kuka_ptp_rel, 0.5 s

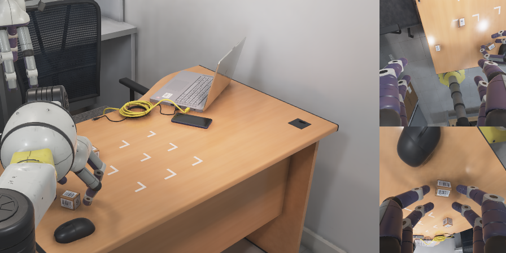R joints 86 31 -89 104 -99 71 108, 713 -50 46, 19 28 -94, -83 56 0, 76, tips 29 -49 235, 29 52 234, -29 41 233, -29 -41 233. L joints 99 39 -73 104 -77 110 -17, 626 254 303, 0 0 -100, 8 -100 0, 202, tips 29 117 235, 29 -117 234, -29 -117 234, -29 117 234. Torso joints 528. Camera 459 -1261 901, 40 79 -47, 90 -43 4

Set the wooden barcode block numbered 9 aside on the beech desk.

R: PTP_REL {A1 1.07, A2 0.01, A3 0.83, A4 0.15, A5 1.20, A6 1.13, A7 -0.01}
R: GRIP(74.7)
R: SET_thumb({thumb_x 0.0, thumb_y 1.2, thumb_z 0.4})
R: SET_index({index_x 0.0, index_y -1.3, index_z -0.4})
R: SET_middle({middle_x 0.0, middle_y 1.9, middle_z 0.7})
R: SET_ring({ring_x 0.0, ring_y -1.8, ring_z 0.7})
L: PTP_REL {A1 0.00, A2 0.04, A3 0.01, A4 0.05, A5 0.01, A6 -0.01, A7 0.02}
